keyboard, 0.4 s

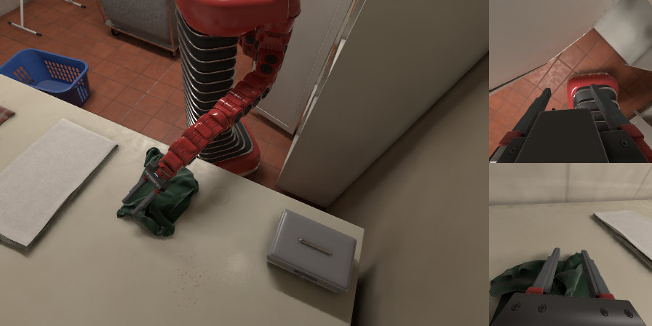R -263 796 312, -65 43 -63, -70 0 71, 42. L 335 1053 1437, 0 100 0, 38 0 -92, 80. Camera 1750, 10 84 53, 99 -12 0

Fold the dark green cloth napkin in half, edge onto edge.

R> a11 f29 s3 e1
